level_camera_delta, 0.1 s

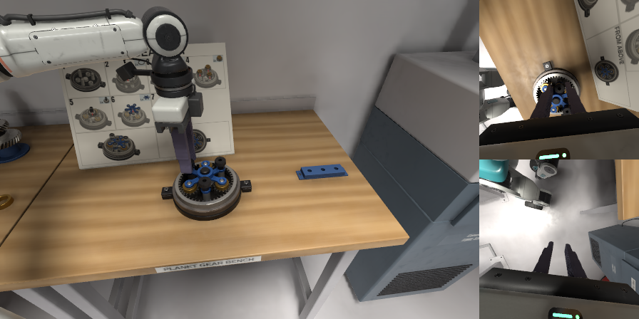R 376 305 12, 0 100 0, 28 0 96, 30. L -115 336 391, -1 100 0, 4 0 100, 33. Base. Head 22 40. Camera 1273, 0 65 76, 100 0 0

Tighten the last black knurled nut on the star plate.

R500500500 L500500500500446500500 B500500500 E500500
